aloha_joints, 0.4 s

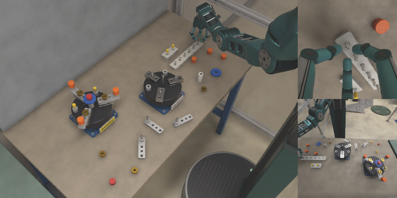R joints 46 52 36 -23 -54 -143, 484 -464 66, 0 0 -100, -26 97 0, 23, tips 0 -21 152, 17 10 153, -17 10 153. Torso joints 707. Camera 120 824 1221, 28 -53 -80, -88 -48 1
[0.797, 0.910, 0.633, -0.398, -0.948, -2.493, 0.16, 0.000, -0.021, 0.152, 0.017, 0.010, 0.153, -0.017, 0.010, 0.153, 0.707]

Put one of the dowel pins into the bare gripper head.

[0.798, 0.910, 0.650, -0.393, -0.962, -2.501, 0.16, 0.000, -0.021, 0.152, 0.017, 0.010, 0.153, -0.017, 0.010, 0.153, 0.698]
